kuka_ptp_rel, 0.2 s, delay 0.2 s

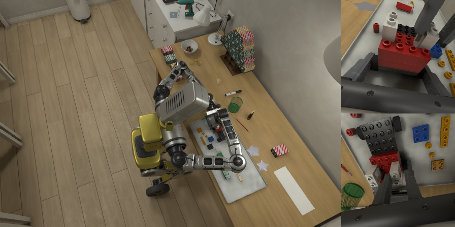R joints 100 23 -89 112 -85 83 -9, 371 -2 98, 10 15 -98, -98 -15 -12, 26. L joints 73 53 -95 115 116 -22 130, 399 19 22, 13 -88 -46, -99 -14 -1, 89. Torso joints 231. Base. Camera -115 -569 1454, 14 46 -88, 97 -24 2

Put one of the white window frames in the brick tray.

R: PTP_REL {A1 0.06, A2 0.00, A3 -0.01, A4 0.00, A5 0.06, A6 0.00, A7 0.00}
L: PTP_REL {A1 0.05, A2 0.01, A3 -0.01, A4 0.04, A5 -0.03, A6 -0.01, A7 0.08}
L: GRIP(79.4)
